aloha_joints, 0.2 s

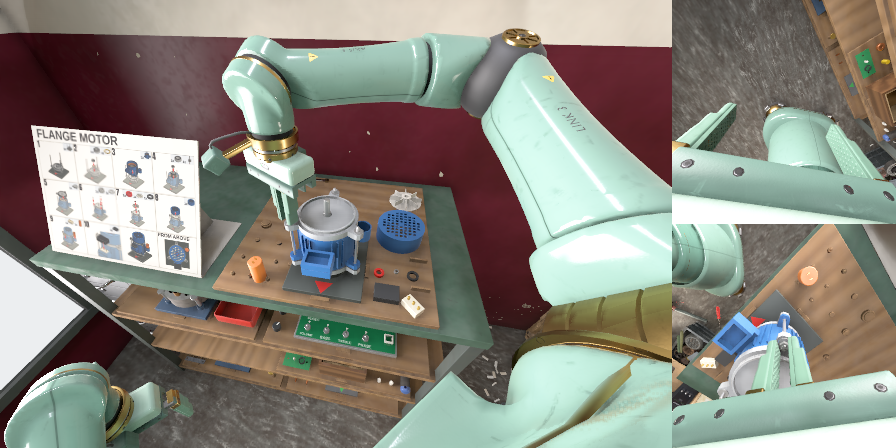R joints 121 37 -102 103 -107 107 105, 482 -161 1041, -1 0 -100, 96 26 -1, 12. L joints 14 -2 -8 112 69 -160 78, 402 191 749, 0 0 -100, 0 -100 0, 110. Torso joints 282. Base. Head -34 43. Camera 158 -47 1323, 61 -41 -68, -56 -83 0
[0.249, -0.036, -0.138, 1.958, 1.203, -2.791, 1.358, 1.00, 2.115, 0.645, -1.776, 1.798, -1.864, 1.862, 1.828, 0.11, 0.282, 0.000, 0.000, 0.000, -0.593, 0.742]

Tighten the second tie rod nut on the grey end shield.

[0.249, -0.035, -0.138, 1.958, 1.203, -2.790, 1.358, 1.00, 2.141, 0.638, -1.803, 1.794, -1.839, 1.843, 1.394, 0.22, 0.282, 0.000, 0.000, 0.000, -0.593, 0.742]
